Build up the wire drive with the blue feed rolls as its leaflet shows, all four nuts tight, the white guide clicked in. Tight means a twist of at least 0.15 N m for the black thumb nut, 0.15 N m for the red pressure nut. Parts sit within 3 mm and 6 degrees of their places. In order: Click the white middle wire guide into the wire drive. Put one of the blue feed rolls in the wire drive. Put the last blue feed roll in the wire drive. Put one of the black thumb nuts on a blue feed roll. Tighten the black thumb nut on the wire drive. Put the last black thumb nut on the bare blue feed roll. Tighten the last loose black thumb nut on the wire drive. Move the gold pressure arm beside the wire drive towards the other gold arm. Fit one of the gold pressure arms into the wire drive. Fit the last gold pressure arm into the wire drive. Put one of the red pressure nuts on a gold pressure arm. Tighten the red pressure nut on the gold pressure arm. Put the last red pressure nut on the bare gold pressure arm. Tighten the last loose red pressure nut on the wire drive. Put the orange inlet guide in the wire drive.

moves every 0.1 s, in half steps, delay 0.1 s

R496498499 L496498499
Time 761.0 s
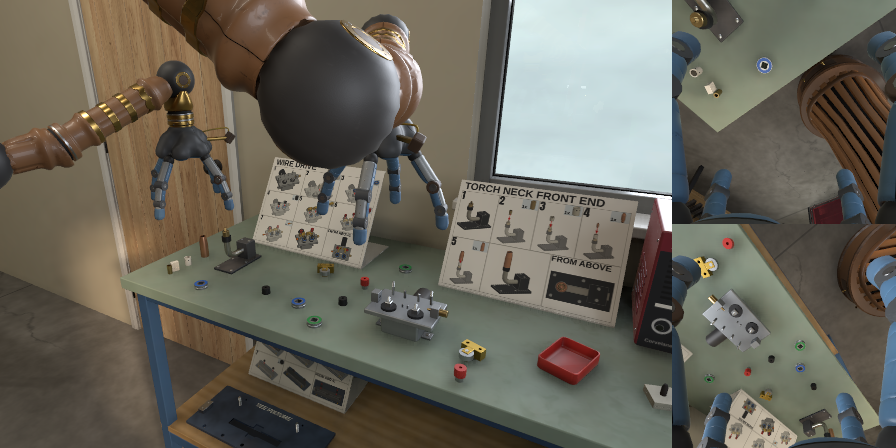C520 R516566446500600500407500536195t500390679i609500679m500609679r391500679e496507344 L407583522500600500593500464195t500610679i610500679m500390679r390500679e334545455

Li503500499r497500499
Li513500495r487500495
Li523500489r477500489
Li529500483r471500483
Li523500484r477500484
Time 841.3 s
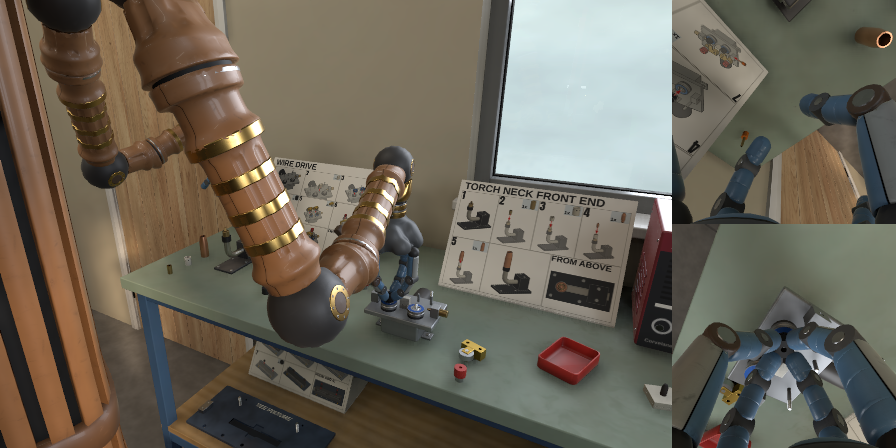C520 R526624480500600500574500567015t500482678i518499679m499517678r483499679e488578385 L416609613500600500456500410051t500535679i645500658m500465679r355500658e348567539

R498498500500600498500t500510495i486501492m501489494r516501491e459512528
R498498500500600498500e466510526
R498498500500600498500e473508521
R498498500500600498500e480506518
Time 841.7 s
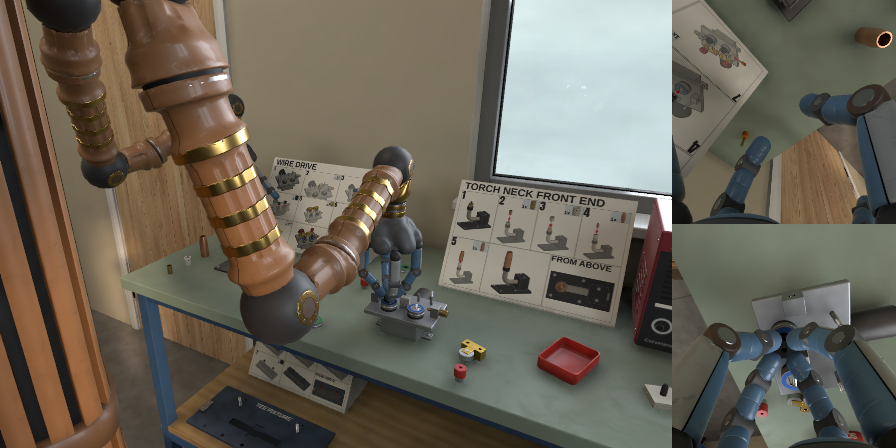C520 R526624479500600500600500505015t500483678i518499679m500517678r483500679e477581391 L416609613500600500456500410051t500535679i645500658m500465679r355500658e348566539

R498498500500598498500e485502515
R498500500502588498500m501487493r516499491e490502510
R498500500502572500500t500506497i490500494m500491495r511499494e494502507
R500498500500552500500t500502499i497500498m500497498r503500498
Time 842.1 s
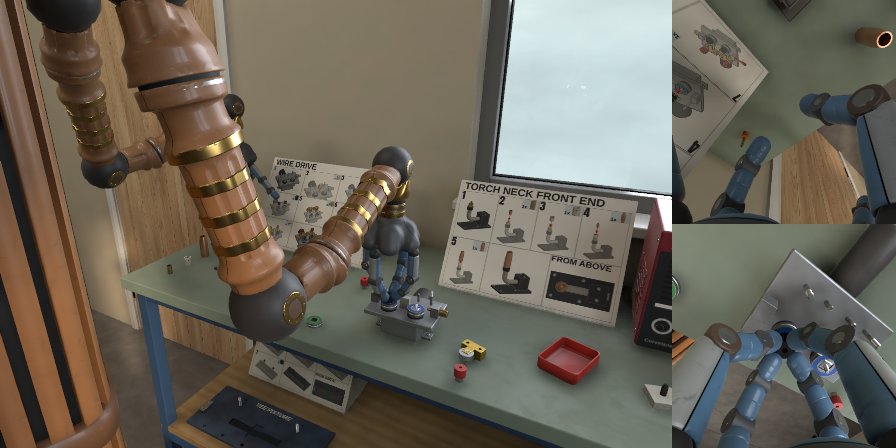C520 R526624479500600500573500431015t500483678i518500679m500518679r483501679e473582394 L416609613500600500456500410051t500535679i645500658m500465679r355500658e348567539

Rt500499500i501500500m499500500r499500500
R500496500500470498500t500498500i501500500m500501500r499500500
R500496498502422500500t500498500i502500500m500501500r498499500
R498496498502404500500t500497500i502500500m501502500
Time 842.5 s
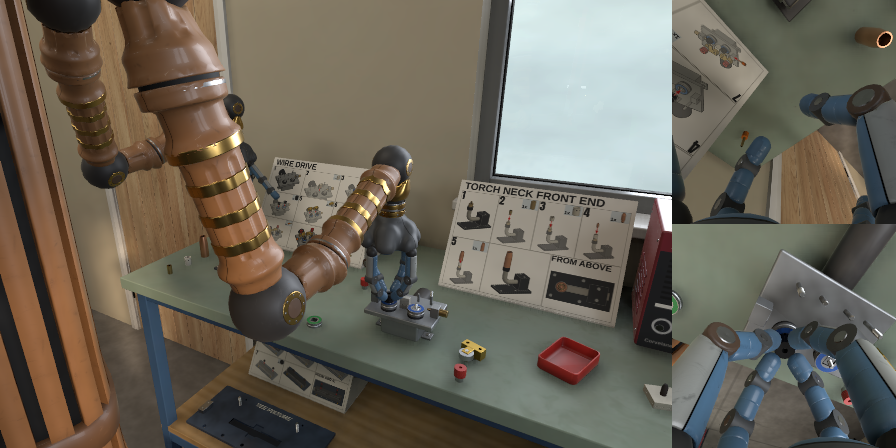C520 R526624480500600500574500433019t500482678i519500679m499521679r480500680e472582395 L416609613500600500456500410051t500535679i645500658m500465679r355500658e348567539

R498494498500402500500t500496500i505500500m501504499r495500499e527492487
R500496498500400500500t500496500e536490483
R503498496500398500500e537490481
R501500496500398500500r499500500e541490478
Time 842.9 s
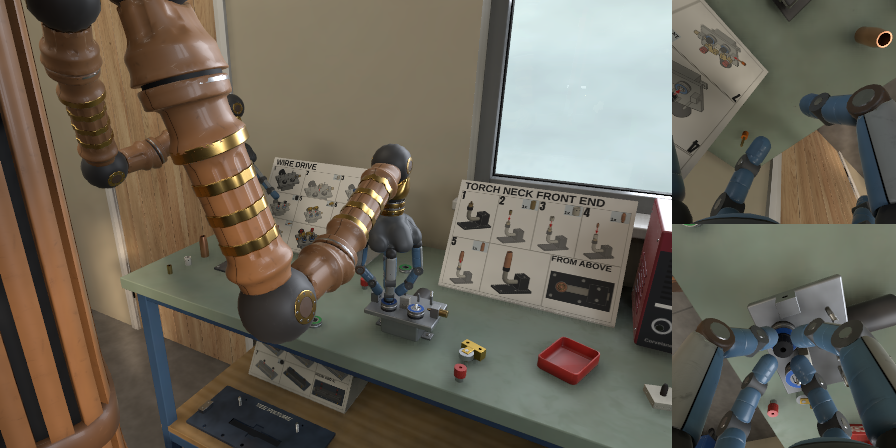C520 R526623480500600500600500504027t500477678i524500679m500524678r476500679e476581392 L416609613500600500456500410051t500535679i645500658m500465679r355500658e348566539

R499498496500396502500e550486474
R499498496500394502500t500499501m500500501e559480471
R500498498500392502500e568474469
R500498498500392502500e576468469
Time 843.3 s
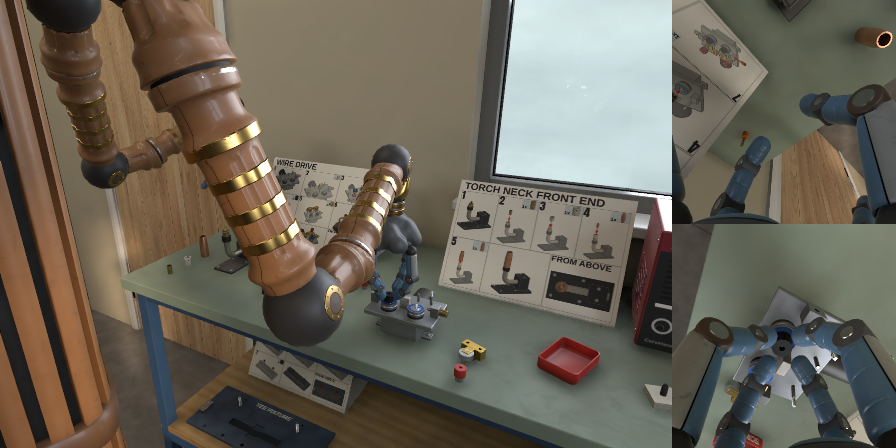C520 R526623480501600500566500575029t500476679i524500679m500525679r476500679e486578387 L416609613500600500456500410051t500535679i645500658m500465679r355500658e348567539

R499498496500394502500e580460468
R499498496502394502500e582454470
R500498498502394502500
R500498498502392502500
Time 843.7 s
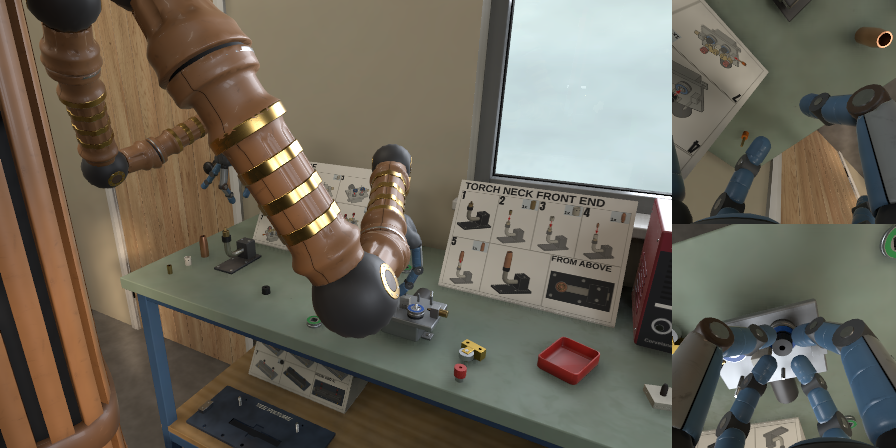C520 R526623480501600500489501599029t500476679i524500679m500525679r476500679e503570379 L416609613500600500456500410051t500535679i645500658m500465679r355500658e348566539

R500496498502392502500
R500496498502394502500
R500496498500394500500
R500496498502394500500
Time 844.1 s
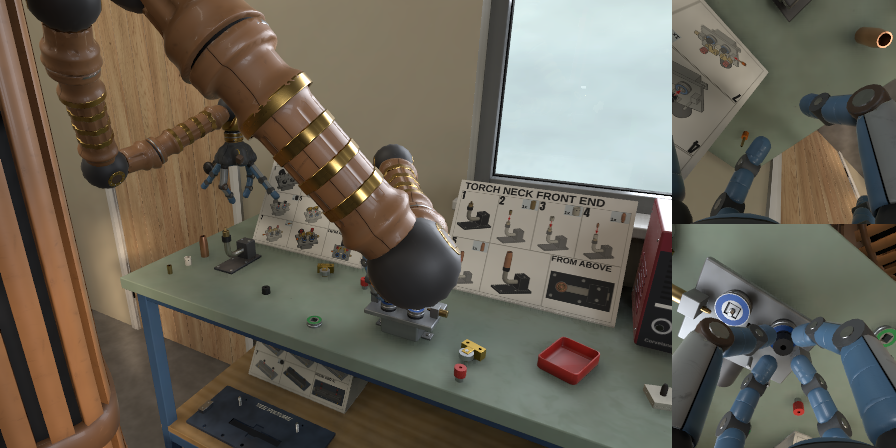C520 R525623480500600500419501559029t500476679i524500679m500525679r476500679e520558375 L416609613500600500456500410051t500535679i645500658m500465679r355500658e348567539

R498496500502392502500
R498496500502392502500
R500498498500394502500
R500498498500394502500
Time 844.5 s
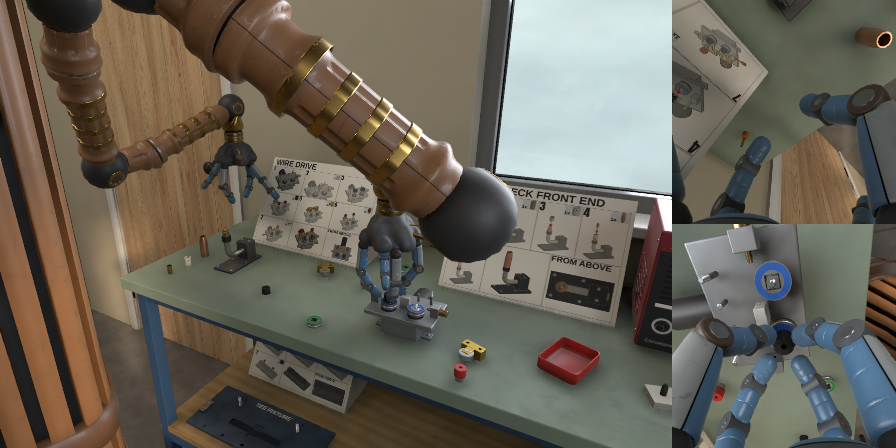C520 R525623479500600499402500480029t500476679i524500679m500525679r476500679e534543376 L416609613500600500456500410051t500535679i645500658m500465679r355500658e348567539

R500500498502394500500t500501500i499500500m500499500
R500500500502414500500t500506500i495500500m500494500r505500500
R500502500502444502500
R498502498502472502500t500506500i494500500m500494500r505500500
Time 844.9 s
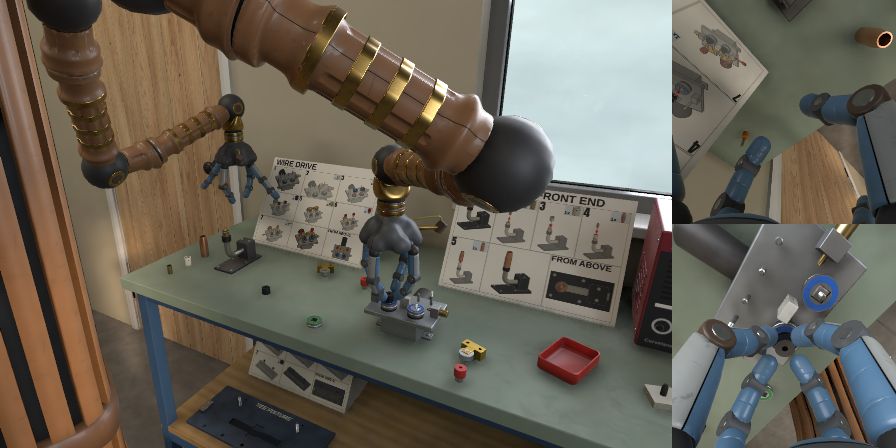C520 R525623480501600500439500421023t500479679i522500679m500522680r478500679e544529380 L416609613500600500456500410051t500535679i645500658m500465679r355500658e348567539

Rt500506500i497500500m500493500r505500500
R500498498500500500500t500501499i500500499m501499499r505500500
Ri500500499r505500500
Rt500505498i496500498m501494497r502500499
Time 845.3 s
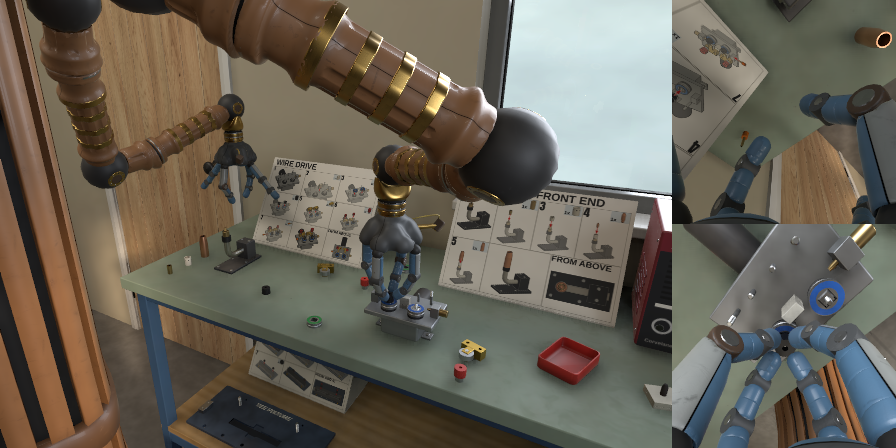C520 R525623479500600500445500416018t500482680i520500679m499520680r482500680e545527381 L416609613500600500456500410051t500535679i645500658m500465679r355500658e348567539

Rt500509497i490500496m500488495r507500496
R500500498500510500500t500511495i485500493m500483492r512500492
R498500498500548500500t500510495i485500493m500482492r513500493
R498502498500586500500t500507497i490500496m501487494r507500496
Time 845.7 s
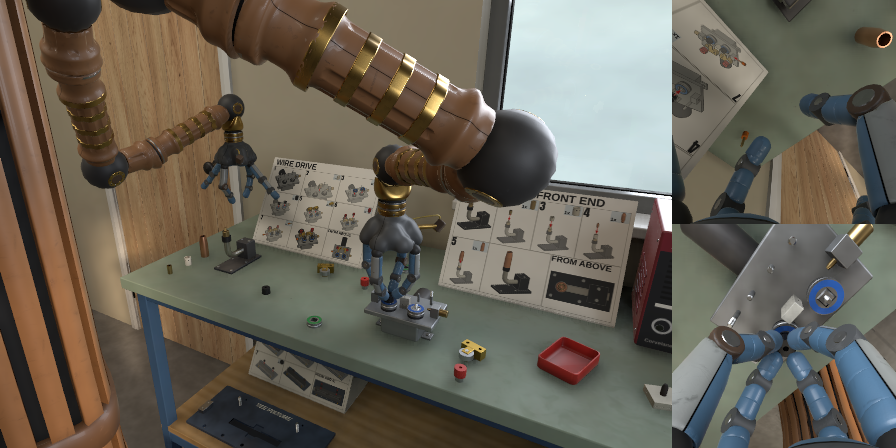C520 R526623480500600499443499418015t500484679i519500679m499519680r484500678e545528381 L416609613500600500456500410051t500535679i645500658m500465679r355500658e348567539

R499502496500600500500t500506497i492501496m500488494r503500498
R499504496500602498500m500488494r500501500
R498504498500604498500
R498504498500604500500
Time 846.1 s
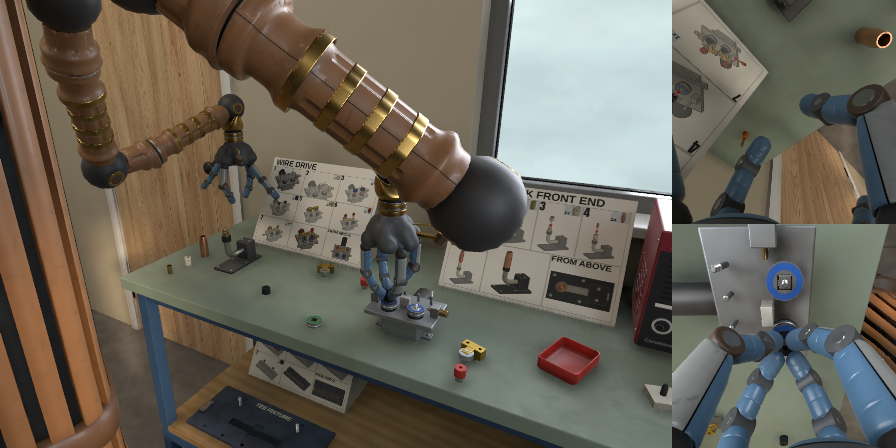C520 R526623480500600500401500484013t500485679i517499678m500517680r488500676e537540376 L416609613500600500456500410051t500535679i645500658m500465679r355500658e348567539

R496504497500602500500
R496504499500602500500
R496506499498604500500
R496506499498604500500i497502499m500491495r503500498
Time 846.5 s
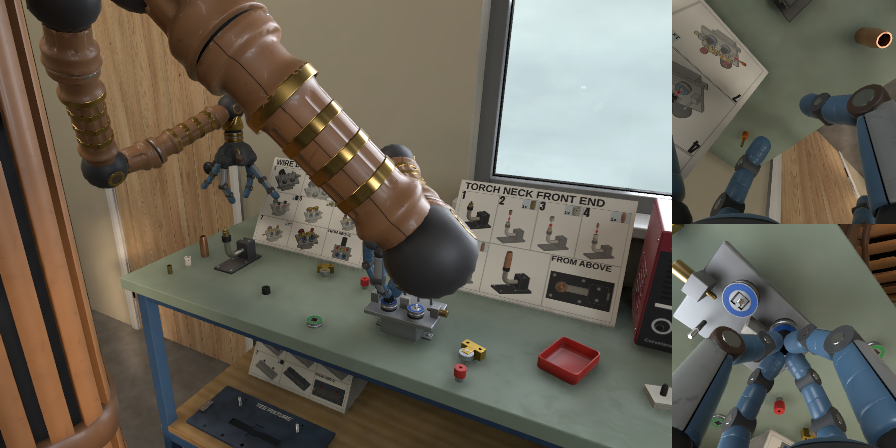C520 R526623480499600500419499559010t500485679i515499677m500514679r488500676e524554375 L416609613500600500456500410051t500535679i645500658m500465679r355500658e348567539

R498506500500602500500i496501498m500493496
R498506498500602498500t500505498i495501498m500493496r504500498
R496506497500604498500t500505498i494501497m499493497r505500498
R498506500500604500500t500505497i493501496m499492495r506500496
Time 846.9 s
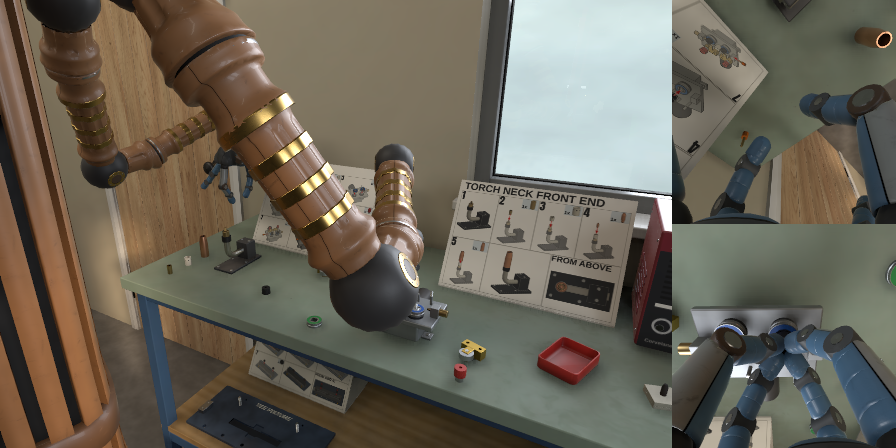C520 R526623480500600500484500599004t500488677i514500677m500512677r487501676e509566377 L416609613500600500456500410051t500535679i645500658m500465679r355500658e348566539

R498506500500602500500t500505497i492500496m500491495r507499496
R496506499498602500500t500506497i491500495m500490494r509500495
R496506499500604500500t500507496i490501494m500489493r510500494e433530535
R496506499500604498500e440524532
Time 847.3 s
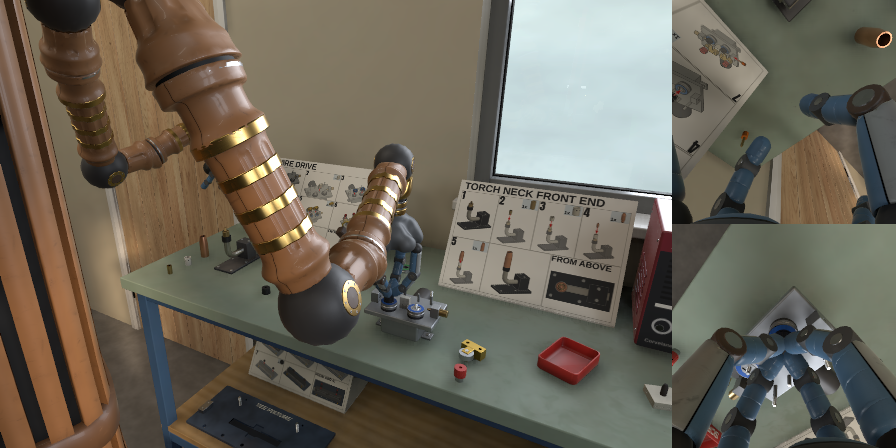C520 R526623480499600500559501581003t500489677i513500677m500511677r487500677e492576384 L416609613500600500456500410051t500535679i645500658m500465679r355500658e348566539

R496506499500602498500e444520531
R496506499500602500500e453514529
R496506499500604500500e460510524
R496506499500602498500e467508520
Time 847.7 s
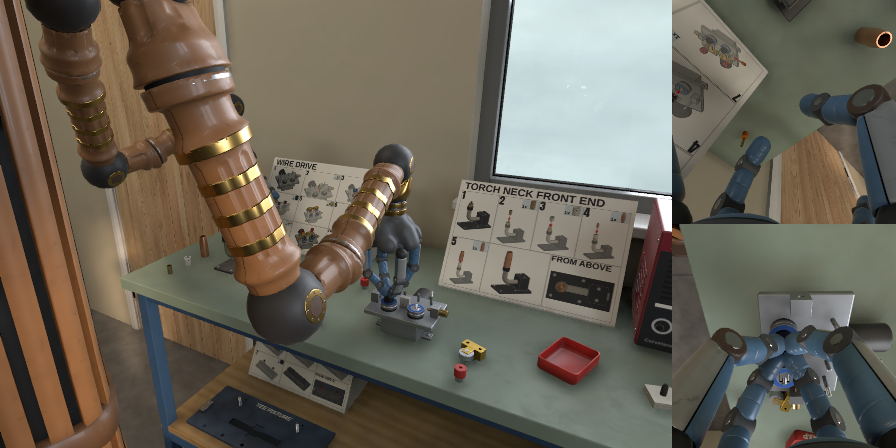C520 R526623479500600499599500515003t500489677i513500677m500512677r487500677e480580390 L416609613500600500456500410051t500535679i645500658m500465679r355500658e348566539

R496506501502600498500e474508515
R496506501502596500500
R496504501500586500500
R496504501500574500500i490500494
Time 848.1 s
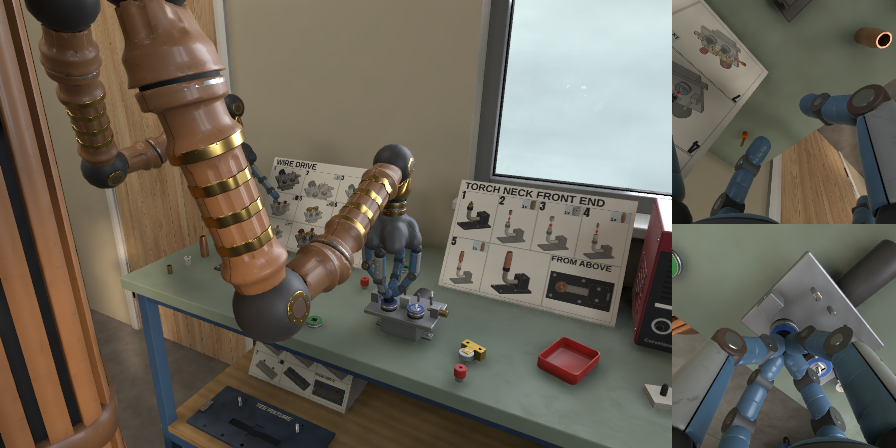C520 R526623479500600500583500444003t500489677i513500676m500512677r487501677e474582394 L416609613500600500456500410051t500535679i645500658m500465679r355500658e348567539

R498504500502556498500t500502498i495500496m500493495r505499496
R498504500502530498500t500493500i504500500m500504499r496499500
R498502502502478500500t500487502i510500502m500511501r490499502
R498500502500428500500t500486503i511500503m500512502r489499503e520496492
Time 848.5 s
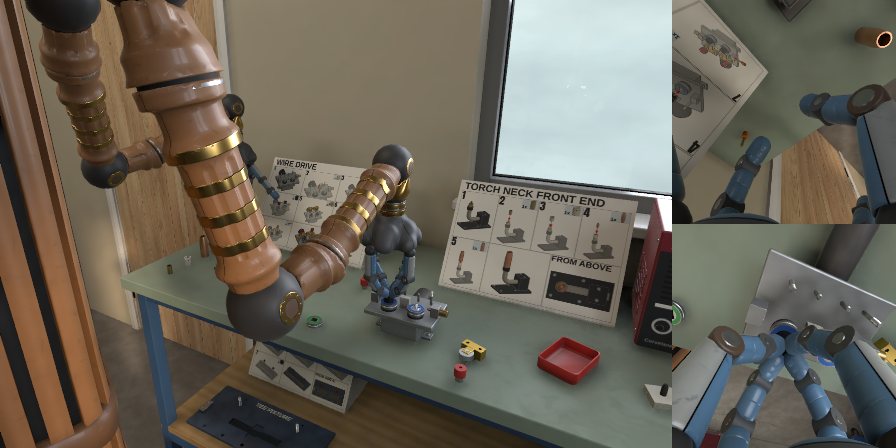C520 R526623479500600500562500422008t500487676i514500676m499514676r486500676e472582395 L416609613500600500456500410051t500535679i645500658m500465679r355500658e348567539

R500498498500406500500m501512503e525494487
R501496494500402500500t500498501m501507502e525494487
R499496496500400500500m500501501e526494485
R499498496500398502500e532492484
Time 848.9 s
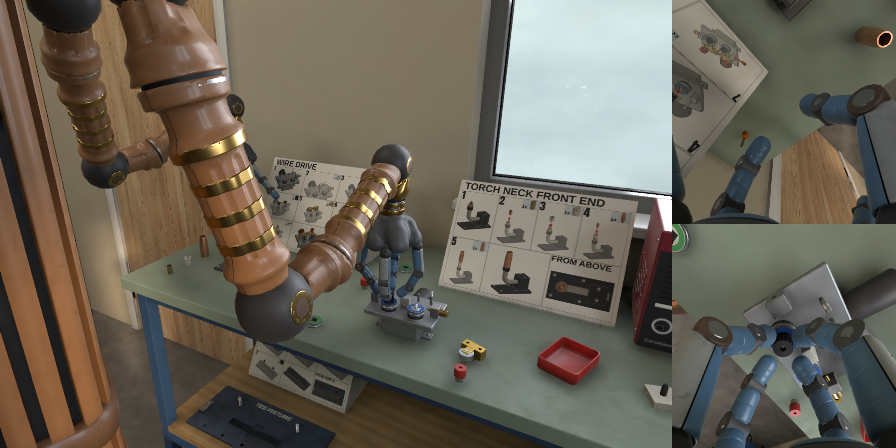C520 R526623480501600500596499472031t500475679i524500679m500526679r476500679e475582393 L416609613500600500456500410051t500535679i645500658m500465679r355500658e348567539

R499498496500398502500m500498500e539488480
R498500498502396502500e548486475
R500500498502394500500e557482471
R501498496500392500500e566476469
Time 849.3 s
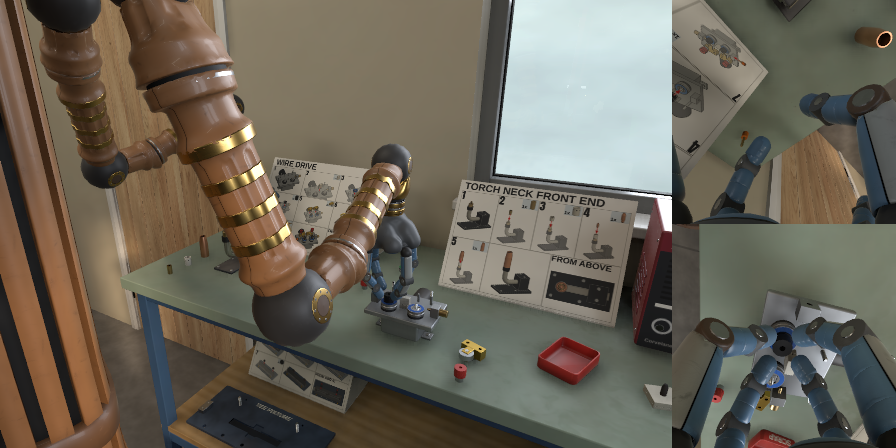C520 R526623480500600500582500558029t500476679i525500679m500525679r475500679e482580389 L416609613500600500456500410051t500535679i645500658m500465679r355500658e348567539

R501498496500392502500e574468470
R499498496500394502500e580462470
R500498498500394502500
R500498498500394502500
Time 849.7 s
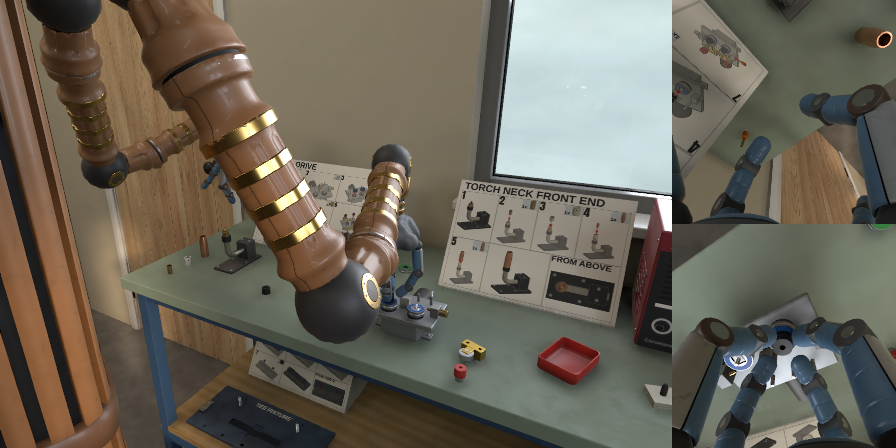C520 R526623480501600500512500599029t500476679i525500679m500524679r475500679e497573381 L416609613500600500456500410051t500535679i645500658m500465679r355500658e348567539

R500498498502394502500
R500498498502392502500
R498496498502392502500
R498496498502394502500
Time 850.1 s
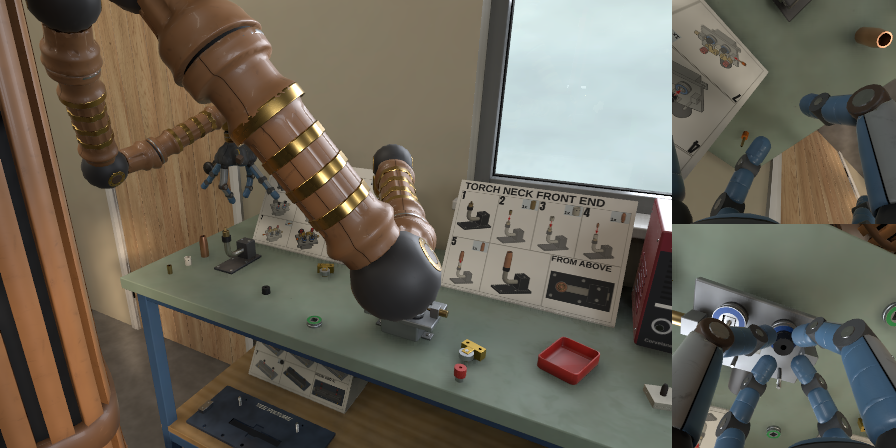C520 R525623480500600499435501576029t500476679i525500679m500524679r475500679e515562376 L416609613500600500456500410051t500535679i645500658m500465679r355500658e348567539

R500496500502394502500
R500498500502392500500
R500498500502392500500
R500496500500394502500
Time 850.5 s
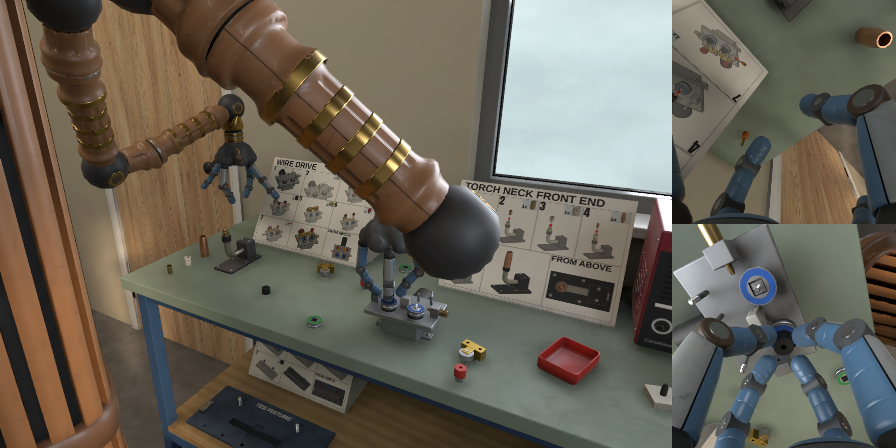C520 R525623479501600500400501503029t500476679i525500679m500524679r475500679e530548375 L416609613500600500456500410051t500535679i645500658m500465679r355500658e348567539

R500496500500394502500
R498500498502394502500
R498502498502410502500t500506500i495500500m500495500r505500500
R500502498502442500500
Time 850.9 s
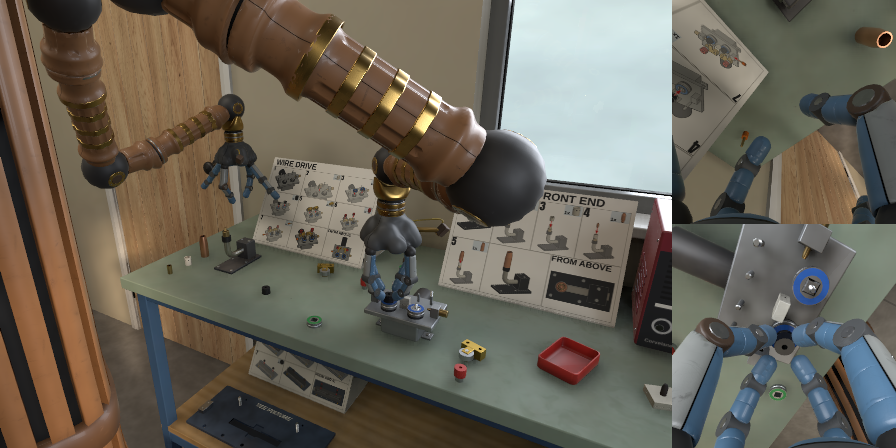C520 R525623479500600499429500430029t500476679i524500679m500524679r476500679e542533379 L416609613500600500456500410051t500535679i645500658m500465679r355500658e348567539

R500500500502470500500t500506500i495500500m500494500r505500500
Rt500506500i495500500m500494500r505500500
Rt500506500i499500500m500497500r505500500
R498500498t500500499m500499499r506500500
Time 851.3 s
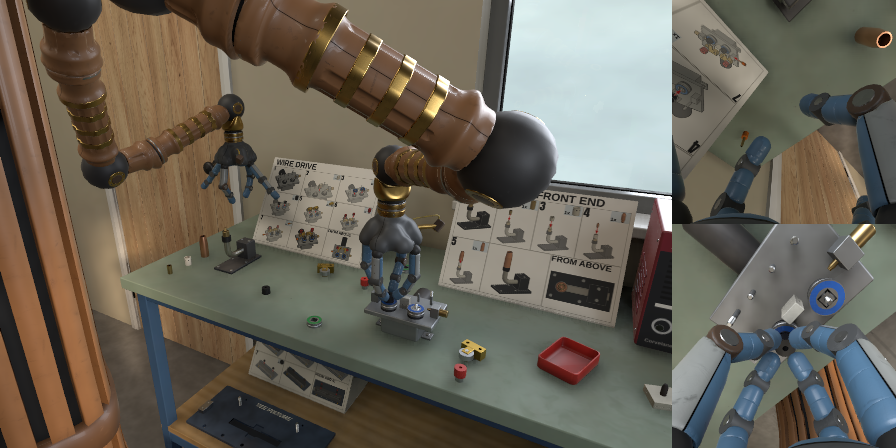C520 R526623479500600500444500417017t500483680i520501680m500519680r482500679e545528380 L416609613500600500456500410051t500535679i645500658m500465679r355500658e348567539

Rr506500499
R498500498500524500500t500507497i494499498m500493497r504500498
R501500496500564500500t500511496i488499495m500487495r508500495
R501500496500592500500t500509497i489500495m500490496r506500496
